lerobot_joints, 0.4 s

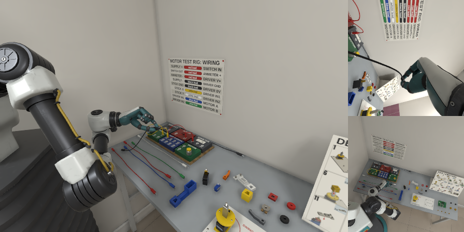R joints -31 24 126 -66 -105 41, 157 -475 267, -46 -76 -46, 58 -65 49, 0, tips 15 36 124, 16 57 126, 6 45 63, -10 42 56, -22 42 51. Torso joints 452. Base. Camera -459 -511 580, 91 -7 -41, -11 -99 -7
{"j1.pos": -30.9, "j2.pos": 24.0, "j3.pos": 126.2, "j4.pos": -66.2, "j5.pos": -104.9, "j6.pos": 40.6, "grip.pos": 0, "thumb_x.pos": 14.9, "thumb_y.pos": 36.0, "thumb_z.pos": 124.5, "index_x.pos": 16.4, "index_y.pos": 57.0, "index_z.pos": 126.5, "middle_x.pos": 6.3, "middle_y.pos": 44.8, "middle_z.pos": 63.2, "ring_x.pos": -9.8, "ring_y.pos": 42.1, "ring_z.pos": 56.4, "little_x.pos": -21.9, "little_y.pos": 42.1, "little_z.pos": 51.5, "t1.pos": 452.0, "forward.pos": 0.0, "left.pos": 0.0, "turn_left.pos": 0.0}

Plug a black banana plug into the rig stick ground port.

{"j1.pos": -24.0, "j2.pos": 32.3, "j3.pos": 131.7, "j4.pos": -73.1, "j5.pos": -106.7, "j6.pos": 33.6, "grip.pos": 0, "thumb_x.pos": 15.9, "thumb_y.pos": 40.9, "thumb_z.pos": 123.5, "index_x.pos": 16.4, "index_y.pos": 50.9, "index_z.pos": 124.5, "middle_x.pos": 6.3, "middle_y.pos": 43.8, "middle_z.pos": 65.2, "ring_x.pos": -9.7, "ring_y.pos": 41.6, "ring_z.pos": 57.9, "little_x.pos": -21.1, "little_y.pos": 41.1, "little_z.pos": 52.0, "t1.pos": 452.0, "forward.pos": 0.1, "left.pos": 0.0, "turn_left.pos": 0.0}
